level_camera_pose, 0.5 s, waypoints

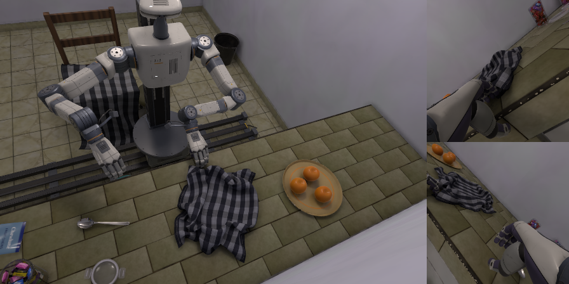R -253 922 484, 14 98 -15, 67 -21 -71, 35, tips 15 22 125, 21 71 125, 4 72 125, -12 72 122, -27 75 109. L 54 1047 611, 15 92 -35, -37 38 85, 67, tips 15 -8 124, 21 -90 125, 4 -90 125, -12 -86 122, -27 -87 109. Camera 1044, 11 82 57, 99 -13 0
R437730371514598485567479429035t500500500i500500500m500500500r500500500l500500500 L513762403515592465463538585067t500500500i500500500m500500500r500500500l500500500

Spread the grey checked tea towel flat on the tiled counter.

R437731371514598485567479429035t500501500i500499500r500501500 L513762404515593466463537585056t500493500i500509500m500501500r500508500l500506500
